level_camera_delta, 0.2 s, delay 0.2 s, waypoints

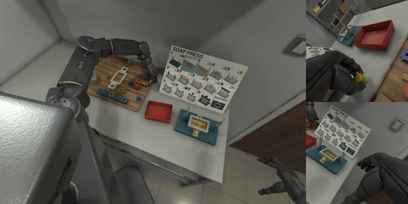R 375 503 53, -21 96 19, 31 -12 94, 81, tips 13 -10 103, 18 89 104, 3 90 105, -11 90 102, -24 88 86. L 14 665 595, 0 100 0, -73 0 69, 13, tips 13 -26 104, 20 -51 106, 5 -52 105, -8 -35 48, -18 -35 43. Base. Camera 753, 3 83 55, 100 -4 0

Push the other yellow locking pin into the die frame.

R500500500500500500500t500500500 L577478429500470499487t502487496i498507497m500505498r500500500l500500500 B500500500
